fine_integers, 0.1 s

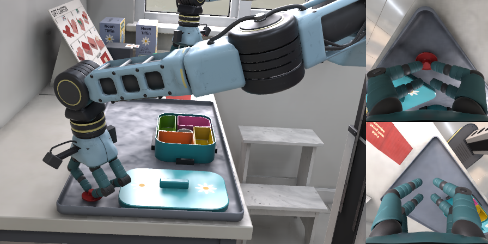R 379 -273 125, 0 0 -100, -70 71 0, 19, tips 18 -16 130, 19 19 131, -19 15 131, -19 -16 131. L 551 218 7, -12 -12 -99, 69 -72 0, 12, tips 19 13 109, 19 -14 109, -19 -14 109, -19 14 109. Base. Camera 447 908 422, -6 -93 -36, -100 4 6
37879,-27318,12518,-11968,29019,17,1906,1845,-1617,12983,1857,1909,13096,-1857,1529,13105,-1857,-1561,13092,55094,21836,726,28468,11452,-2425,1163,1857,1335,10874,1857,-1449,10876,-1857,-1419,10928,-1857,1371,10907,0,0,0

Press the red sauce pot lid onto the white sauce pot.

37905,-27309,12514,-11969,29021,18,1891,1846,-1612,12986,1857,1943,13103,-1857,1521,13110,-1857,-1552,13096,55089,21847,618,28464,11447,-2466,1017,1857,1035,10874,1857,-1649,10876,-1857,-919,10928,-1857,871,10907,12,6,0
